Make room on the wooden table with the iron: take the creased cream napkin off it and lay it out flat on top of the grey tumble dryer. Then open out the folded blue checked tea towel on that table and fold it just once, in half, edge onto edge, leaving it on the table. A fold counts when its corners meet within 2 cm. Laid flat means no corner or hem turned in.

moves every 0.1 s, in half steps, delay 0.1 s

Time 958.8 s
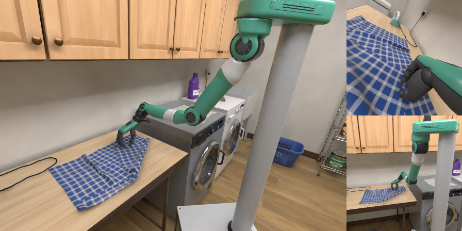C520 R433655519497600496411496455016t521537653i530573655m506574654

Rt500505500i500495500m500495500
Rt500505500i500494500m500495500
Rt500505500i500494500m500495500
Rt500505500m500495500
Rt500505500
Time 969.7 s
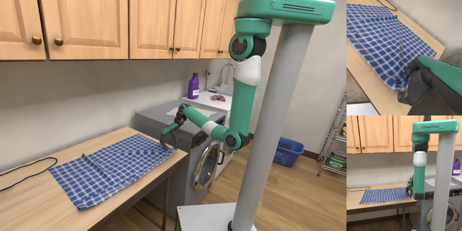C520 R506652516521596483407525525045t522525653i530590654m506590654

R504506493516496480500
R510502487511498480500
R518500484501500482500
R521498484497500483500
R522498482495500485500
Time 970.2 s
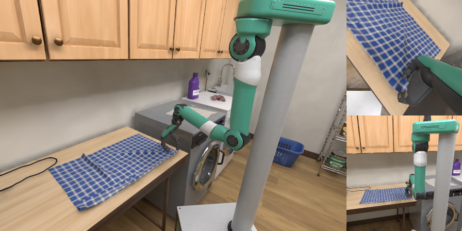C520 R510653512539592489412540526045t522525653i530590654m506590654

R522498482494500486500
R521496484494500486500
R521496484497500486500
R521498481497500486500
R521500481495500485500
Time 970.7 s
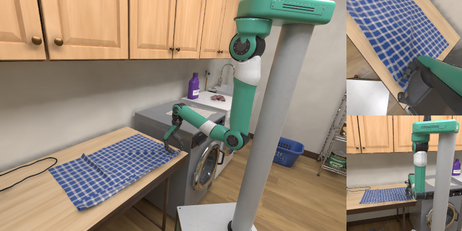C520 R516652507551585486418553524045t522525653i530590654m506590654

R522498482495500485500
R522496482495500485500
R519492485495500485500
R511478491
R503464497498500496500
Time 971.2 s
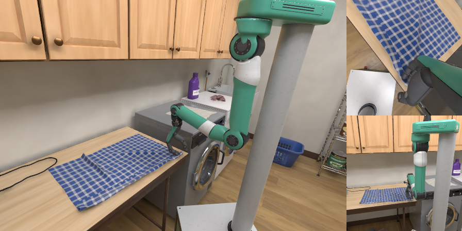C520 R522649503561578483425563521045t522525653i530590654m506590654

R500462500
R499468501
R499480501
hold
hold
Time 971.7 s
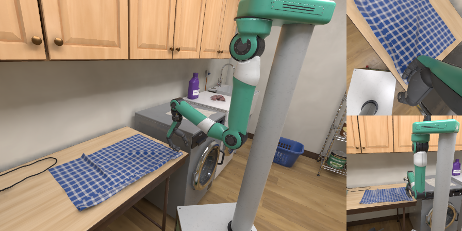C520 R522642503561577482426564521045t522525653i530590654m506590654

hold
R485498510502502504500t500505500i500495500m500496500
R467496526503504508500t500510500i500490500m500490500
R449494542505506513500t500507499i500497499m500499500
R435492551505508518500t500499500i501500500m500500501
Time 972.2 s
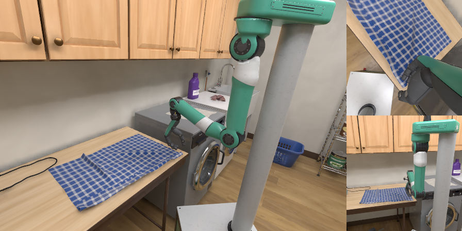C520 R515642509556581482423559525031t522532653i530583654m506584654

R428490556508510521500t500502501i500498501m500497501
R425490559508510521500t500501501i500498501m500496500
R425494559508508521500t500503500i500496500m500495499
R427496560509508520500t500507499i500494499m500497499
R425498559509510520500t501516496i500488497m500494498
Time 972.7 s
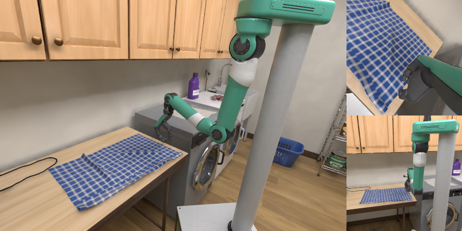C520 R494640525539591484417542535026t522534653i530581655m506581654

R424500557508510521500t500501500i500499500m500500501
R425502559511510524500i500504501m500501501
R427504560513510524500t499492502
R427506557512508522500
R427508557512508522500
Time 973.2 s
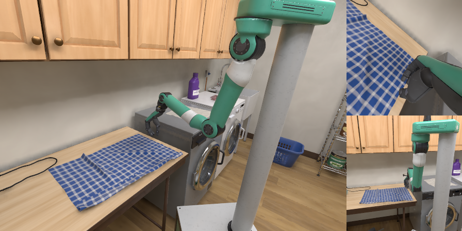C520 R472641542520597489414522546024t521536653i530581655m506580654

R425508559512510522500
R425510559510510521500
R427510557510508521500
R428510556512508522500
R429510554512510522500
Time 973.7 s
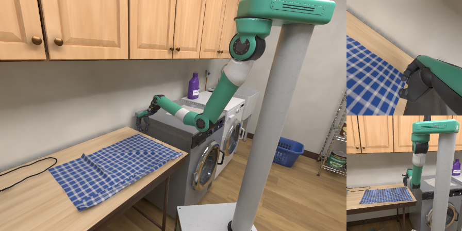C520 R451644559501600498416502554025t521535653i530581655m506580655

R434508553512508519500
R449506540510506515500
R465504525506504511500
R483504512
hold
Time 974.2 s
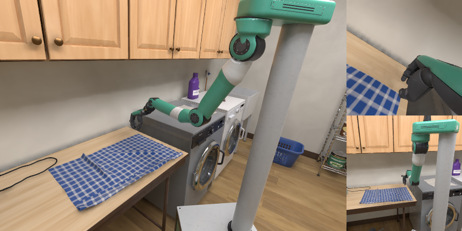C520 R438645570489599504419489558025t521535653i530581655m506580655

R501500499501500501500
hold
R500504500
R500516503
R500530506
